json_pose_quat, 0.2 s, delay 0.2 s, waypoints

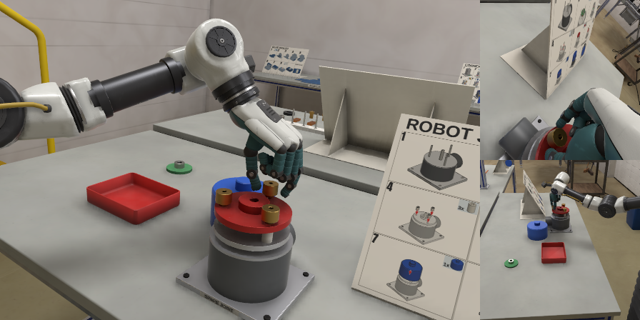R 566 -620 152, 1 2 -100, 29 -96 -1, 18, tips 14 24 124, 15 70 126, 7 44 74, -10 40 66, -22 39 60. Base. Camera 79 -900 387, 77 54 -33, 60 -80 8
{"arm": {"position": [0.566, -0.620, 0.152], "rotation": [0.009, -0.989, -0.145, -0.008], "gripper": 0.018, "thumb": [0.014, 0.024, 0.124], "index": [0.015, 0.070, 0.126], "middle": [0.007, 0.044, 0.074], "ring": [-0.010, 0.040, 0.066], "little": [-0.022, 0.039, 0.060]}, "base": [0.000, 0.000, 0.000]}

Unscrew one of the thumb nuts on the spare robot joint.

{"arm": {"position": [0.565, -0.620, 0.151], "rotation": [0.007, -1.000, -0.023, -0.005], "thumb": [0.015, 0.025, 0.124], "index": [0.015, 0.071, 0.125], "middle": [0.007, 0.044, 0.073], "little": [-0.021, 0.039, 0.060]}}
